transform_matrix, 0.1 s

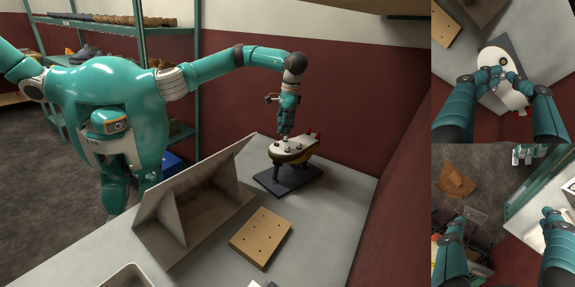R 365 -306 467, 0 0 -100, 0 100 0, 126, tips 0 -75 146, 12 74 147, -12 74 147. L 150 643 243, 0 0 -100, -100 2 0, 7, tips 0 13 145, 12 -9 146, -12 -12 146. Base. Camera 850 334 600, -86 8 -51, 7 100 4
right matrix: -1.000 0.000 0.001 0.365 0.000 1.000 0.000 -0.306 -0.001 0.000 -1.000 0.467; gripper: 0.126; thumb: 0.000 -0.075 0.146; index: 0.012 0.074 0.147; middle: -0.012 0.074 0.147
left matrix: -0.016 -1.000 -0.004 0.150 -1.000 0.016 0.001 0.643 -0.001 0.004 -1.000 0.243; gripper: 0.007; thumb: 0.000 0.013 0.145; index: 0.012 -0.009 0.146; middle: -0.012 -0.012 0.146
base: 0.000 0.000 0.000

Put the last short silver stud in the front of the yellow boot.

right matrix: -1.000 0.000 0.001 0.365 0.000 1.000 0.000 -0.306 -0.001 0.000 -1.000 0.468
left matrix: -0.017 -1.000 -0.003 0.148 -1.000 0.017 0.001 0.636 -0.001 0.003 -1.000 0.224; gripper: 0.000; thumb: 0.000 0.006 0.142; index: 0.012 -0.005 0.144; middle: -0.012 -0.003 0.143
